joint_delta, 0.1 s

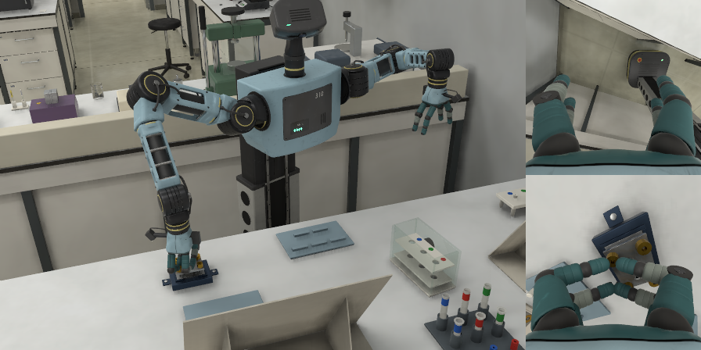R joints 25 124 -67 114 -67 45 33, 249 -539 48, 3 3 -100, -71 71 0, 6, tips 19 -12 109, 19 10 109, -19 7 108, -19 -5 108. L joints 97 110 -77 134 -78 106 -64, 278 402 211, 0 0 -100, 0 -100 0, 112, tips 19 66 131, 19 -66 131, -19 -66 131, -19 66 131. Torso joints 758. Base. Camera 1361 -1053 988, -72 50 -48, 59 81 -4

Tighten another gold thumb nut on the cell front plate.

R482502509495509490599494t500504498i500494496m500495497r500505497 L500500500500500500500500 B500500500
